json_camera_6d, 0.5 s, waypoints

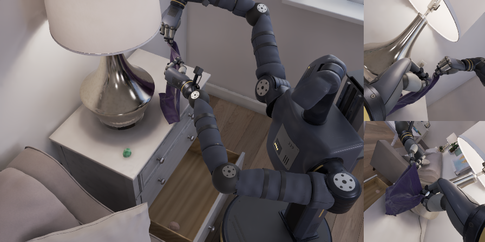R -51 -326 1555, -20 72 67, -36 58 -73, 0, tips 19 50 120, 28 57 126, 5 40 120, -10 42 56, -22 42 51. L -14 -228 1466, 14 -65 75, 98 17 -4, 0, tips 14 -39 125, 24 -48 125, 6 -48 126, -10 -43 56, -22 -41 51. Camera 2007, 1 -66 -75
{"right": {"position": [-0.051, -0.326, 1.555], "rotation": [0.910, 0.387, -0.147, -0.364, 0.578, -0.731], "gripper": 0.000, "thumb": [0.019, 0.050, 0.120], "index": [0.028, 0.057, 0.126], "middle": [0.005, 0.040, 0.120], "ring": [-0.010, 0.042, 0.056], "little": [-0.022, 0.042, 0.051]}, "left": {"position": [-0.014, -0.228, 1.466], "rotation": [0.106, -0.743, -0.661, 0.984, 0.173, -0.036], "gripper": 0.000, "thumb": [0.014, -0.039, 0.125], "index": [0.024, -0.048, 0.125], "middle": [0.006, -0.048, 0.126], "ring": [-0.010, -0.043, 0.056], "little": [-0.022, -0.041, 0.051]}}

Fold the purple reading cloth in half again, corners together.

{"right": {"position": [-0.022, -0.314, 1.581], "rotation": [0.925, 0.366, -0.103, -0.329, 0.634, -0.700], "gripper": 0.000, "thumb": [0.020, 0.071, 0.109], "index": [0.020, 0.036, 0.117], "middle": [0.004, 0.036, 0.116], "ring": [-0.010, 0.042, 0.056], "little": [-0.021, 0.042, 0.051]}, "left": {"position": [0.014, -0.218, 1.494], "rotation": [0.115, -0.752, -0.650, 0.981, 0.189, -0.046], "gripper": 0.000, "thumb": [0.019, -0.074, 0.106], "index": [0.018, -0.031, 0.117], "middle": [0.004, -0.031, 0.114], "ring": [-0.010, -0.043, 0.056], "little": [-0.021, -0.041, 0.052]}}
